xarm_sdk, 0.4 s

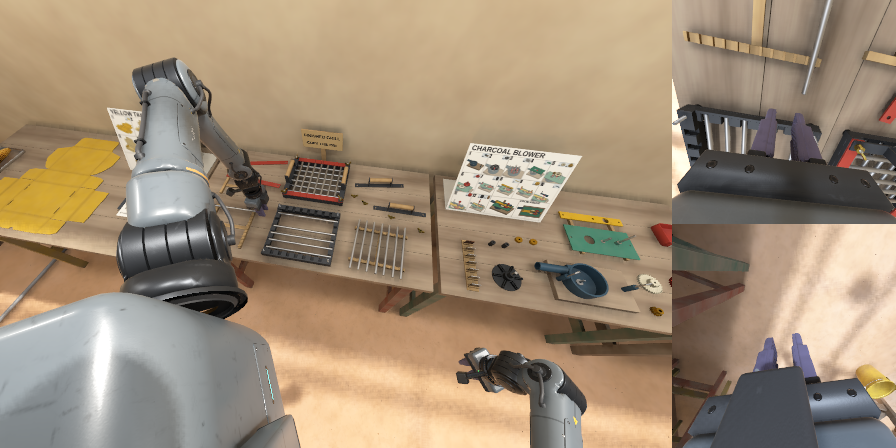R 554 -129 875, 0 0 -100, 0 -100 0, 24. L 92 671 902, 0 0 -100, 53 85 0, 23. Base. Head 68 60. Camera 185 62 1709, 19 46 -87, 93 -37 0
right.set_servo_cartesian([554.4, -129.2, 874.6, 179.7, -0.1, 0.0])
right.set_gripper_position(216)
left.set_servo_cartesian([91.7, 671.5, 902.1, -179.8, 0.1, 148.1])
left.set_gripper_position(209)
base.move(0.0, 0.0, 0.0)
head.move(68.0, 60.1)

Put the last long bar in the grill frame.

left.set_servo_cartesian([23.7, 732.6, 901.9, -179.9, 0.1, 148.1])
left.set_gripper_position(214)
